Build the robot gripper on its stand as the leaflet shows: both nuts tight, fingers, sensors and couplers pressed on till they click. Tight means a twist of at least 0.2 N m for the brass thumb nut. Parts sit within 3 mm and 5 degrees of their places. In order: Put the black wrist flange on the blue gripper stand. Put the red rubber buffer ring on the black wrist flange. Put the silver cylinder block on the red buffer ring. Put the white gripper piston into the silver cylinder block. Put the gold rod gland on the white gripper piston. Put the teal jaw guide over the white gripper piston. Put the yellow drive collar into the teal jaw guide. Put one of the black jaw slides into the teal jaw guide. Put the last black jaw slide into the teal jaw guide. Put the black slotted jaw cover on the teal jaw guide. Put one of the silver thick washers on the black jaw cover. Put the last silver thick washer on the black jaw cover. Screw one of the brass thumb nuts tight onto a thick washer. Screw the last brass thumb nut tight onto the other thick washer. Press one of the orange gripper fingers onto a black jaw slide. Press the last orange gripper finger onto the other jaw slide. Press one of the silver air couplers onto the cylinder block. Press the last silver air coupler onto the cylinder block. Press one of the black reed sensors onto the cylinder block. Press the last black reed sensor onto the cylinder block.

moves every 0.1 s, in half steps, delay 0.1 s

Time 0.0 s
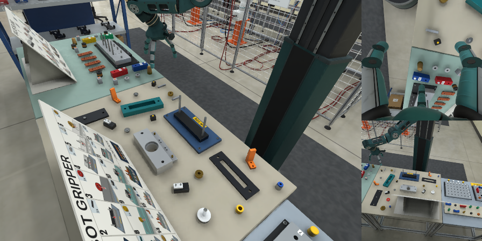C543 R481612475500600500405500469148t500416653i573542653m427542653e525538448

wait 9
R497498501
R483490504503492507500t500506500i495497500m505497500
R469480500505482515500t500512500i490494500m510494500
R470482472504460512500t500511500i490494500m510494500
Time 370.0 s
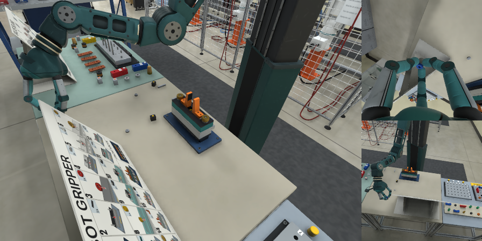C543 R421593354502593463584519551012t500484652i509505651m485508652e497551406

hold
hold
hold
hold
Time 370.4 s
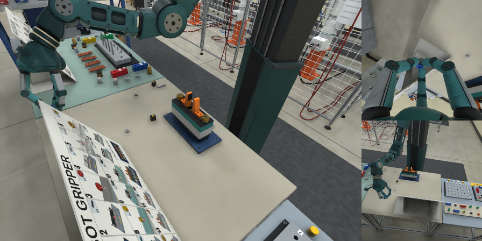C543 R421591354502593463584519551012t500484652i509505651m485508652e497549406

hold
B497500500
B487500500
B478500500
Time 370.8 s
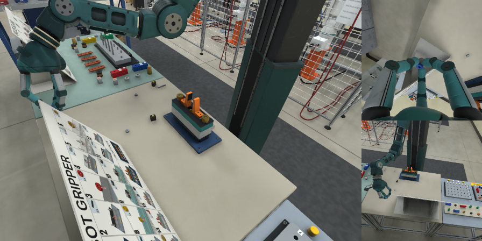C543 R422592354502593463584518551012t500484652i509505651m485508652e499549406

B476500500
B486500500
hold
R488506497
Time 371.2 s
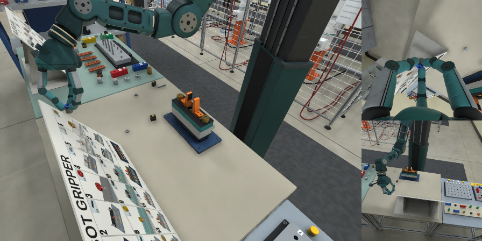C543 R432590356501593462584520551012t500484652i509505651m485508652e506549407

hold
Ri496498498m510495495
hold
hold
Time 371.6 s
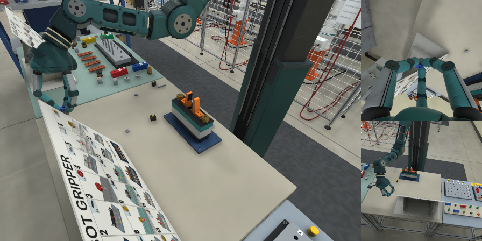C543 R429591355502593463584518551012t500484652i509505651m485508652e505549407

hold
hold
hold
R516502498500476511500t500508496i495498498m511495494
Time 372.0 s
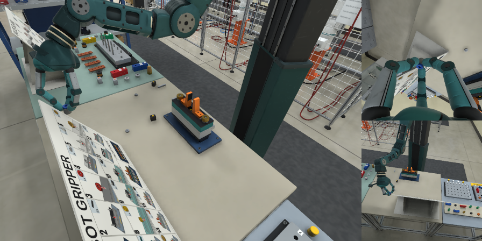C543 R429591355502593463584519551012t500484652i509505651m485508652e505549407

R542498498502452522500m511494494
R555498498501438529500t500509496i494497497m512494494
R557498497501430530500t500510495i492496496m513493493
R555500497502428531500t500511495i492496495m514493492
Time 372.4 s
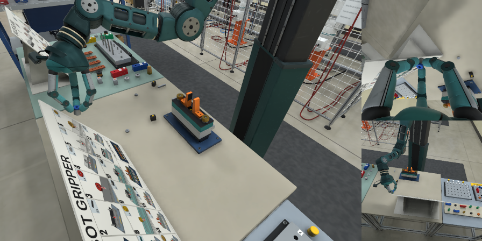C543 R440591355499593464549532581012t500485652i509505651m486508652e511553410

R551502497502428531500i492496495m514493492
R551502497503428529500m514493492
R550498494504430532500m514493492
R526488483501442539500
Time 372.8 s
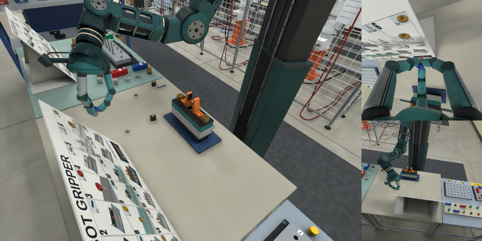C543 R451591354495594465492534594011t500485652i509505651m486508652e515555411

R501480470496456546500
R493478465496460548500
R495478465499460549500
R507480466506454550500
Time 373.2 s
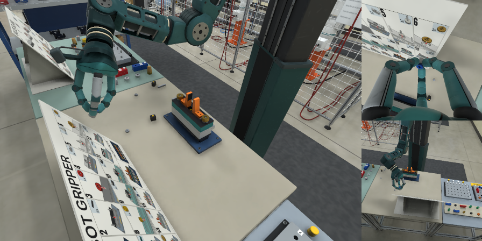C543 R450586347474587458452525584011t500485652i509505651m486508652e517556409

R522484468510446549500
R529486471514444551500
R531488476516444552500
R530490480518446552500i493497496m514493492
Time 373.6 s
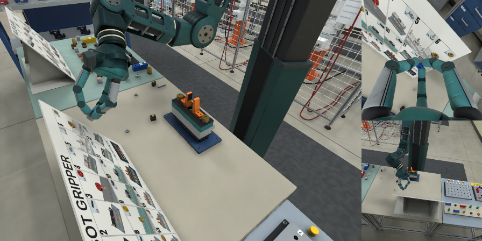C543 R456583340459578452418492556011t500485652i509505651m486508652e520557407

R528492483519446553500
R529492488524446553500
R528494494526448554500
R524494499526448552500
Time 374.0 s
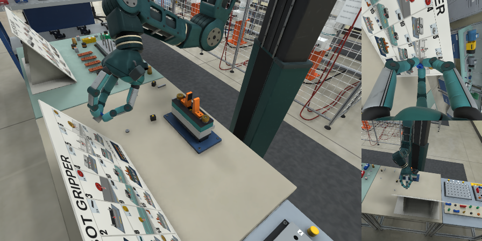C543 R462581337450568446415450516011t500485652i509505651m486508652e526558406

R523494503526448552500
R519494506528450553500
R518494509531452551500
R517494516534452550500
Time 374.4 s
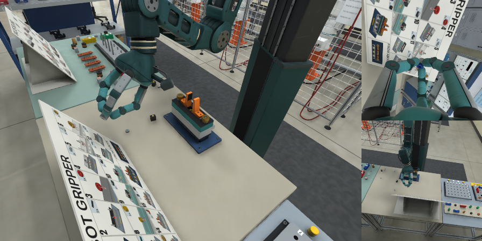C543 R466579338447559440443422474011t500485652i509505651m486508652e532560407

R520496521538450550500
R525498528542450545500
R530500534544452541500m514493492
R534500540546452540500m514493492
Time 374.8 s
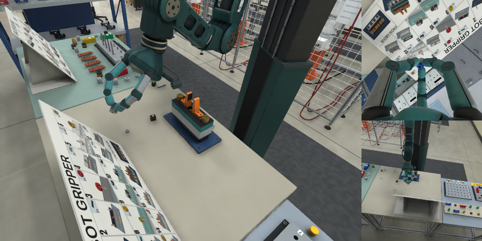C543 R471579344450560438489424436011t500485652i509505651m486508652e539562411

R535498540546450540500m514493492
R538498544546450540500m514493492
R543498548545452538500m514493492
R552508558544458524500m514493492
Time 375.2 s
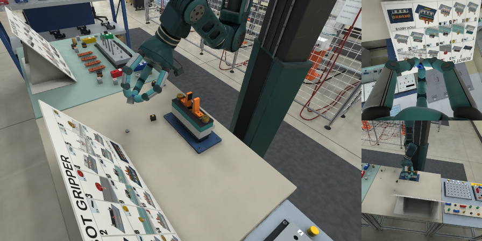C543 R480579354454567442536454419011t500485652i509505651m486508651e548564420

R559518567542468513500m514494492
R565526574540474503500m514494492
R568530577538478496500m514494493
R569530580536478495500m514494493
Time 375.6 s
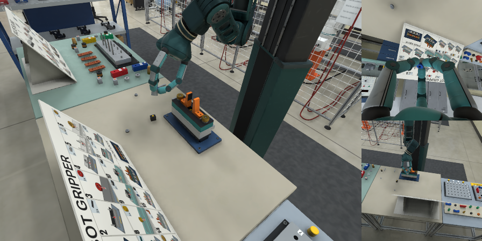C543 R495584371462581456555481419011t500485652i509505651m486508651e557563433

R569526580534474496500m514494493
R569524584532472496500m515494493
R564522586531472498500m515494493
R556522585531466504500m515494492
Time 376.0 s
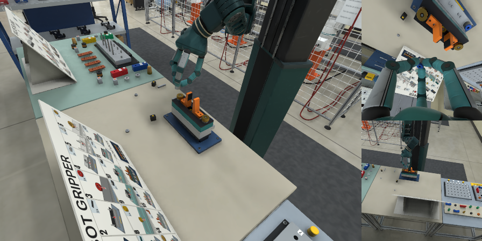C543 R510590390471591471571499430011t500485652i509505651m486508652e563558452

R550526579529458509500i493497497m515494492
R537538563522460509500i493497497m515494492
R523554544514470508500i492497496m515494492
R512578524509482506500i492496496m515494492
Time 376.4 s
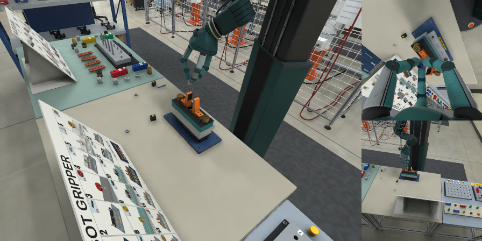C543 R518598404472594479587515453011t500485652i510506651m486508652e554547474

R503594508i492496496m515494492
R502584501i492496496m515494492
R503558499i492496496m515494492
R502534501i492496496m515495492
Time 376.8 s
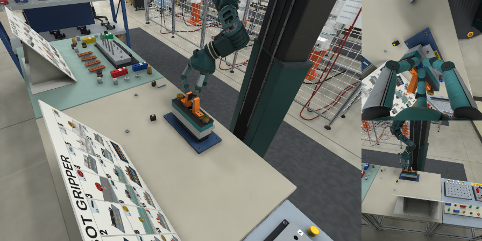C543 R518616405471594479588517456011t500485652i509505651m486508652e551547473

R502518501i492497496m515495492
Ri492497496m515495492
Ri492497496m515495493
Ri492497496m515495493
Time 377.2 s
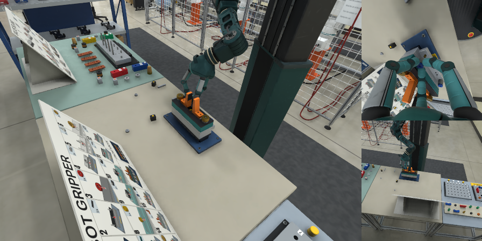C543 R519618405472594479588517456011t500485652i509505651m486508651e550548473

Ri492497496m515495493
Ri492497496m515495492
Ri492497496m515495492
Ri492497496m515495492
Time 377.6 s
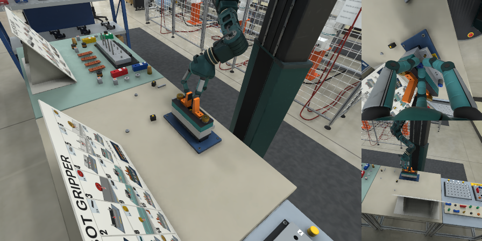C543 R519618405472594479588517456011t500485652i509505651m486508651e550548473

Ri492497496m515495493
Ri492497496m515495493
Ri491496496m515495493
R500502500i491496495m515495492
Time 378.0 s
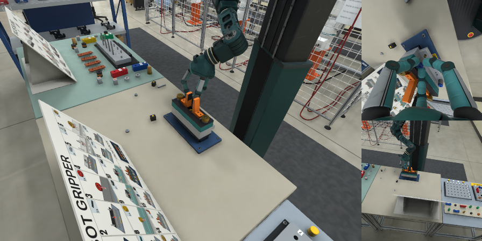C543 R519618405472594479588517456011t500485652i509505651m486508652e550548473

R500512500504498502500i491496495m515495492
R503520499508498501500i491497495m515495492
R503518499506498500500i492497495m515495492
R501510498i492497495m515496492
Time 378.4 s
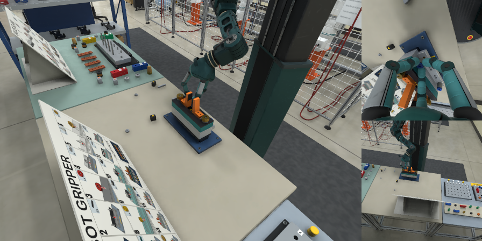C543 R519621405471594482589519458011t500485652i509505651m486508651e548549471

R501506498i491497496m515496493
R500504500i491496496m515496493
R500506500i491496496m515496493
R500510500i491496495m515496493
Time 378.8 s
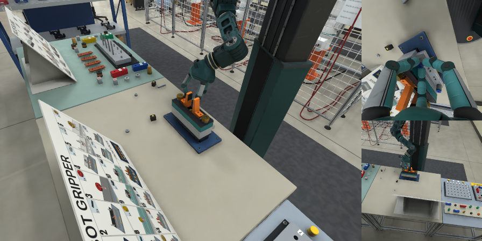C543 R519622405471594482589519458011t500485652i509505651m486508651e548549470

R500508500i491496495m515496493
R500504500i491496495m515496493
R500506500i491496495m515496492
Ri491496495m515496492
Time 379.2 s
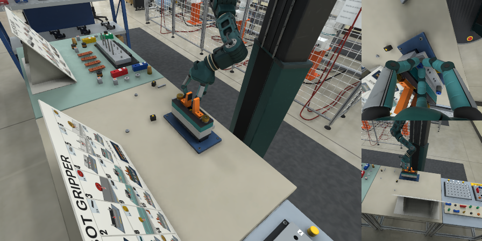C543 R519624405471594482589519458011t500485652i509505651m486508651e548549470

R500506500i491497496m515496493
Ri492497496m514497494
Ri493497497m514497494
Ri493497496m514496493
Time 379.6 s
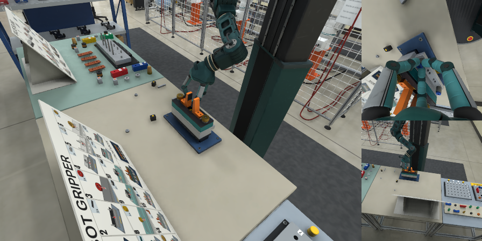C543 R519624406471594482589519458008t500486651i508504650m487508651e548549470

Ri493497496m515496493
Ri492497496m515496493
Rt500507497i494498497m512497495
R499502497t500503499i498499499m504499498
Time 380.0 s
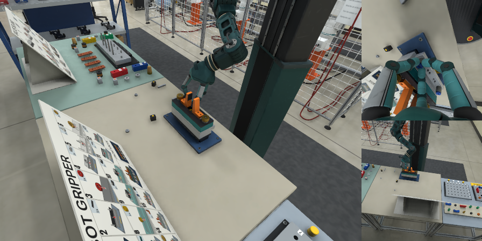C543 R519624406471594482589519458010t500486652i508505650m486508651e548549470

R499500497503498499500t500499500i501500500m501500500
Rm499500500
R500502500500500500500t500499500i501501500m499501500
Rt500498500i502501500m498501500
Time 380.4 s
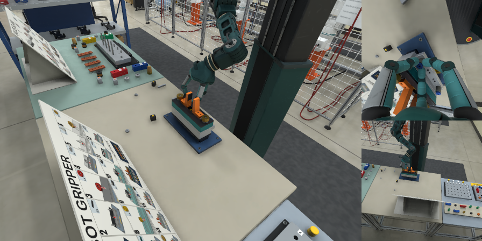C543 R519623406471594483589519458013t500484652i509505651m484509651e548550470

R502500501
hold
hold
R500494500m502499500
